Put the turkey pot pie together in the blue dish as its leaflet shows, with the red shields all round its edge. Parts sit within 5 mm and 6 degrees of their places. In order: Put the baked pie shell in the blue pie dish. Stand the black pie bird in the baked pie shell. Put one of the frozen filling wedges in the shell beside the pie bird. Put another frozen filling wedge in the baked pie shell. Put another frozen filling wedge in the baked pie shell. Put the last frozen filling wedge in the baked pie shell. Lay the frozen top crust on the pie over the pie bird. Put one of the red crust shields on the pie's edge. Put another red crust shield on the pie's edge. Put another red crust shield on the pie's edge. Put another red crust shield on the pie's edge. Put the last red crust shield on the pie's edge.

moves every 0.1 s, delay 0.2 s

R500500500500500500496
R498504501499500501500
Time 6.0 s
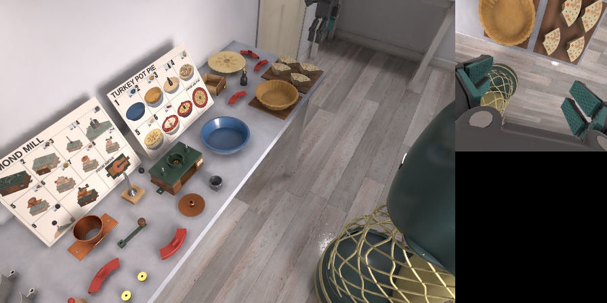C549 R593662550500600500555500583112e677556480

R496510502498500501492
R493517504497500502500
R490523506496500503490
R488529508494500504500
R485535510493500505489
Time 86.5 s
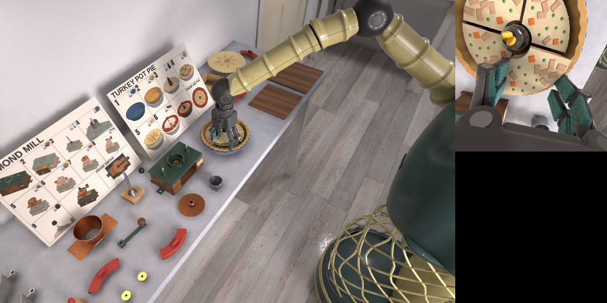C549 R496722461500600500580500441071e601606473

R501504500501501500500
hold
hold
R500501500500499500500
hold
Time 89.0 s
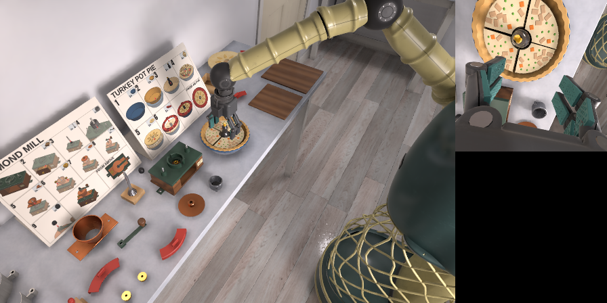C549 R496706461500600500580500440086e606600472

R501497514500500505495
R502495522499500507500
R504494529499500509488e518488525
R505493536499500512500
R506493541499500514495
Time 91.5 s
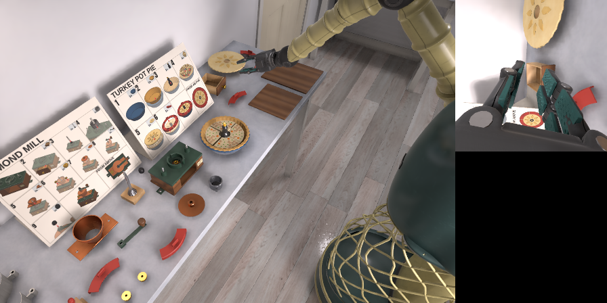C549 R519707567424544548526588461028e616591481

R511513533515505503497e485523516
R509513528513505502496e490521520
R506514520510504502500
R503515514507503502500
R499517508
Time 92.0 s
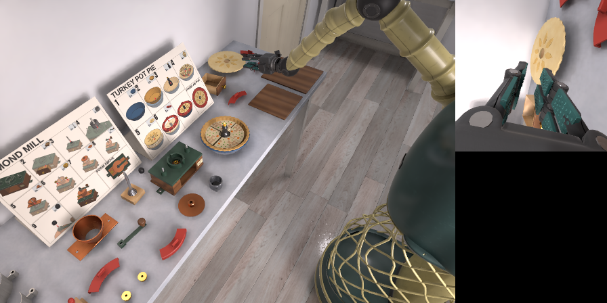C549 R525714584427526563519597482024e609603489

R497520506502501501500
R497521506501500501503
R498521505501500501500
R498517504
R499514503501500501495
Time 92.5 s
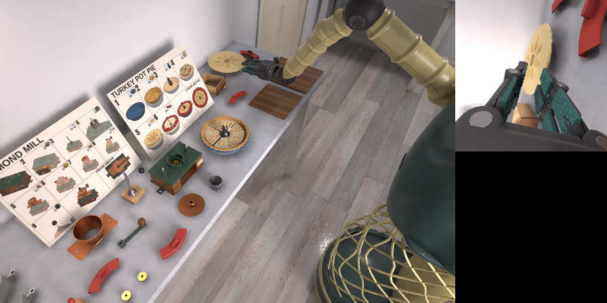C549 R524725588427522565516598486027e603613494

R499508502
hold
hold
hold
hold
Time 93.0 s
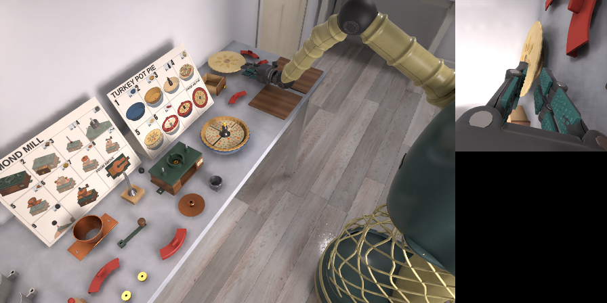C549 R523729589427520565515598487022e602617496

hold
R497501502
R494503505
R493505507
R492506507e496509503
R491504507
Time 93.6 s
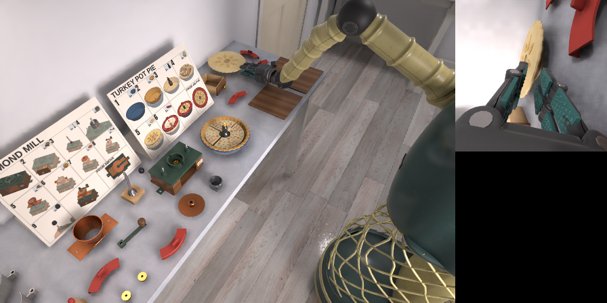C549 R521730591427521565516598486022e601619497

R492503507
R492502508
R493502507
R493501505
R495501503
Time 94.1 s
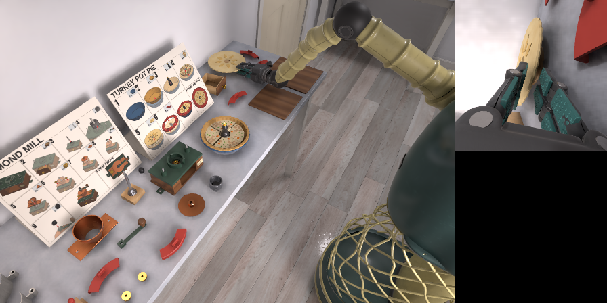C549 R516732595427521565515598486022e600623500

hold
hold
R500499500
hold
R500500500500500500493
R500499500500500501500
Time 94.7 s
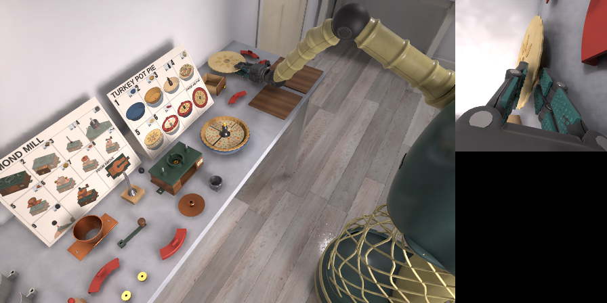C549 R515732596427521565515598486022e600624501

R500498499501500501493
R501497499502500502500
R501496499502500503500e497503496
R500495500503500503500
R499494500503500503500
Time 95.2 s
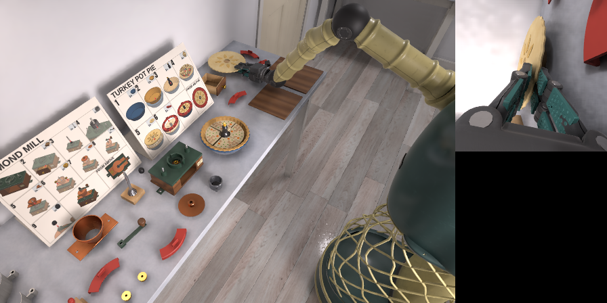C549 R515731596426518565513598488011e599624500

R500494501503500503500
R500495501503500503503
R500497500
R500498499500500500496
R500499499500500500500
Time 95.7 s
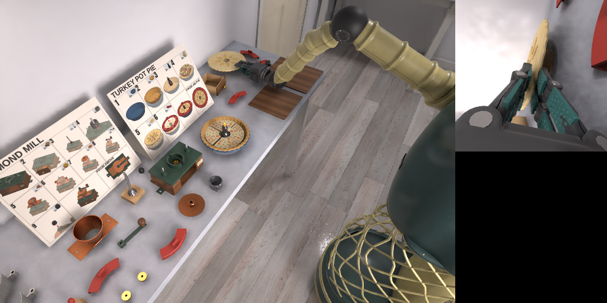C549 R515729596426510566508599493015e598626499

R500499500500500500486
R500500500
hold
hold
hold
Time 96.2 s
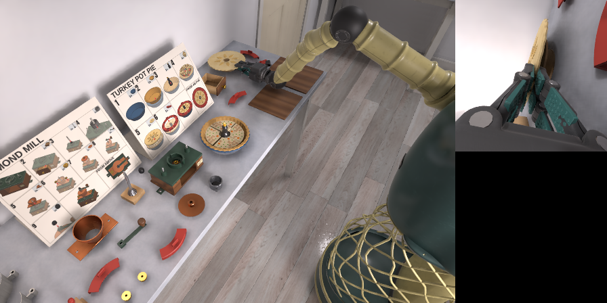C549 R515729596426511566508599493005e599625500

hold
R501495499
R501490499501500501500
R501486498
R501485498501500501500
R501483498
R501483498501500502500
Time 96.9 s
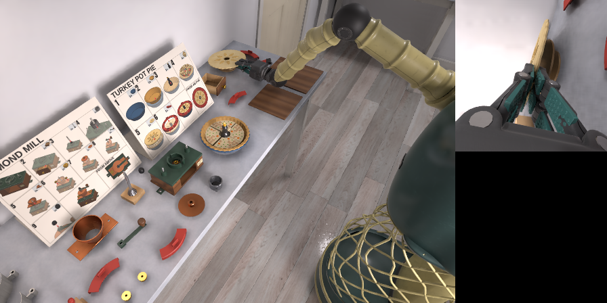C549 R516724596426510566507600494005e600622498

R502483498e501491493
R501483498502500501500
R501484498502500501500
R501488498
R501492499
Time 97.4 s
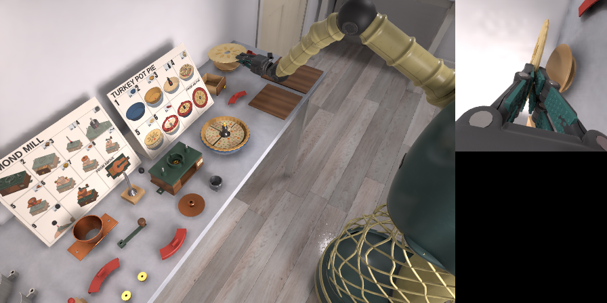C549 R516715595425507566506600495005e602616495

hold
hold
hold
R502499495
R505497489501498501500
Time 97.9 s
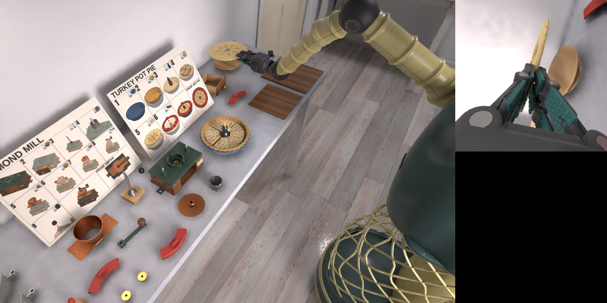C549 R516713595425507566506600495005e602615495

R508495484501497501500
R511495482500496501500
R512495479500496500500e516483506
R513495475501495500500e519480509
R515493471501494501500
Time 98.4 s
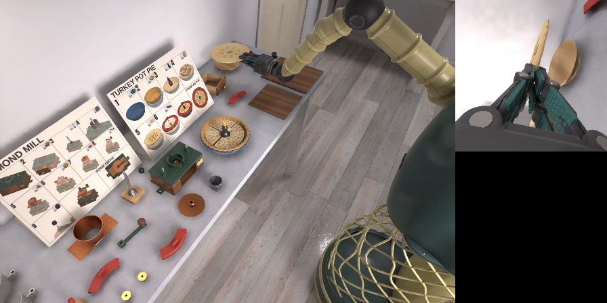C549 R521712586422507562506600496005e606609494

R516493466500493501500
R517492464500493501500e510482490
R517492465501493501500
R516493465501493500500
R513493464500493500500e507485487
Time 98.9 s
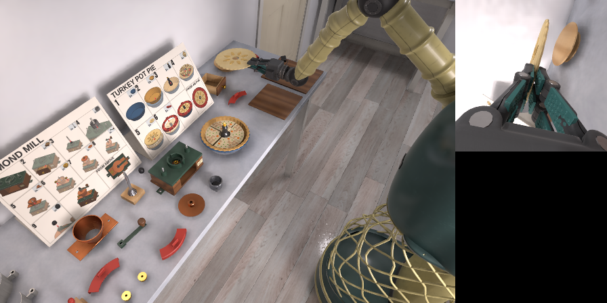C549 R529708570416506553505600497005e612600493

R509494463500493501500
R506495463501493501500
R503498462501493501500e513489503
R500497462500493501500
R497498462500492500500
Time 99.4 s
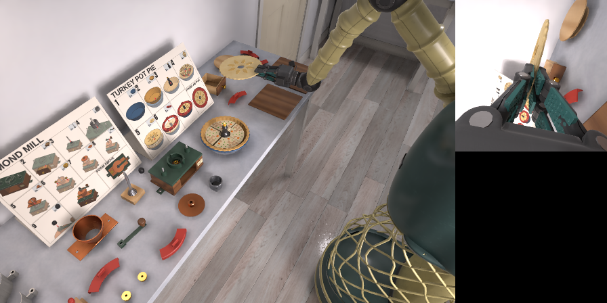C549 R535706548409506541506600498005e617592487

R493499460500492500500
R490499459500493501500
R491500461501493501500e502497500
R492500461501493500500e507496510
R492500461500493500500
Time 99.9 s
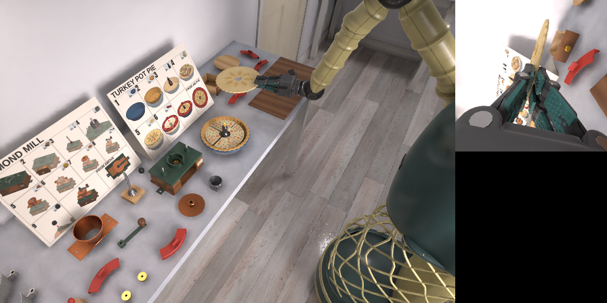C549 R532705527404506529506600499005e619589483

R491500461500493501500
R490500460500492501500
R491500461500493500500e503499503
R492499462500493500500e504499508
R492498463500493501500
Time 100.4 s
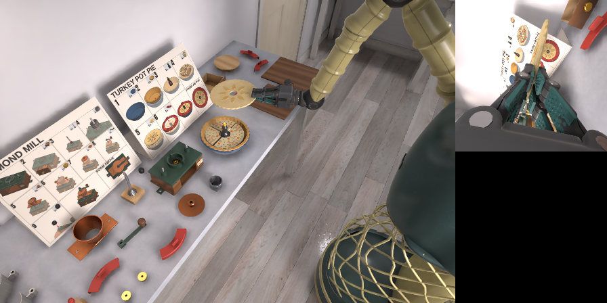C549 R528706505402507517506600499005e620588483

R492498464500493501500
R492500466500494500500
R494500472500495500500
R494502477500496501500e497504503
R494504481500496501500e499507517
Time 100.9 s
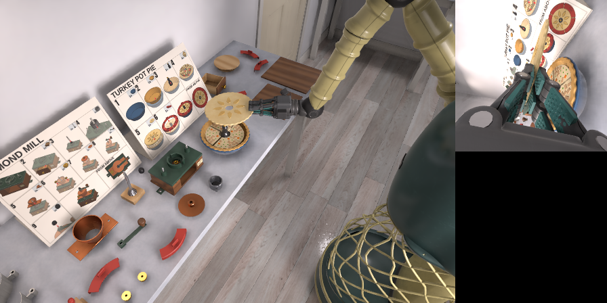C549 R524706487400507505507600500005e619587480

R493507485500496501500
R494508488500496501500
R494507490500497501500
R495506492500498500500
hold
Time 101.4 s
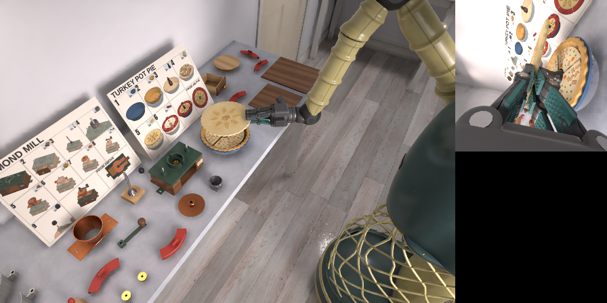C549 R520709478400506499506600500005e616592484

hold
R500499499
hold
hold
hold
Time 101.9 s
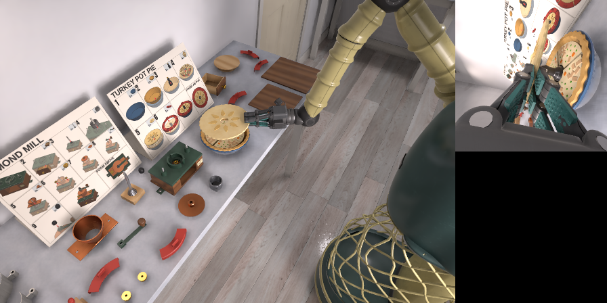C549 R519710477400507498507600500005e616592484

R500503500
R500506500500499501500
R500508500
R501509500
R501509499
R500509499
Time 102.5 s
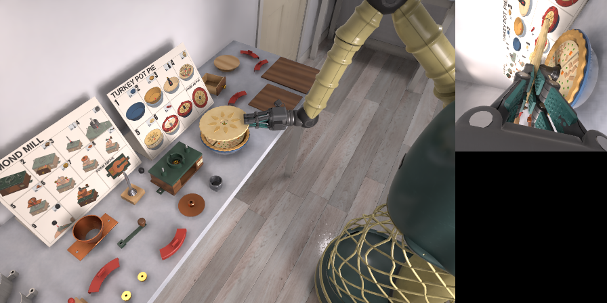C549 R519713478400506497506600500005e613595485

R500508500
R500508500
R500509500
R500509500
R500508500e494506498
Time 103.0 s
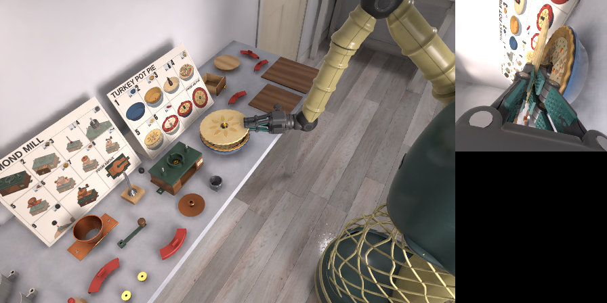C549 R520718477400506497506600500005e610600487

R500507500
R500506500
R500504500
R500502500
hold
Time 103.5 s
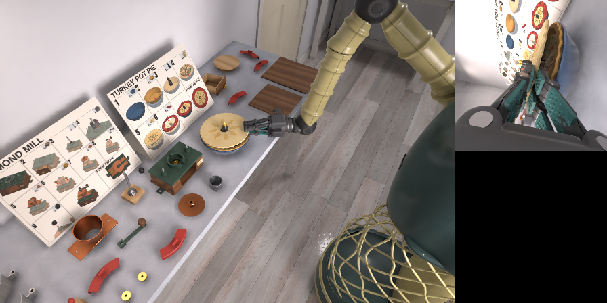C549 R520722478400506497506600500005e608603487

hold
R500499500500500497514
R500497500500500493507
R500496500500501490500
R499498499500501487504
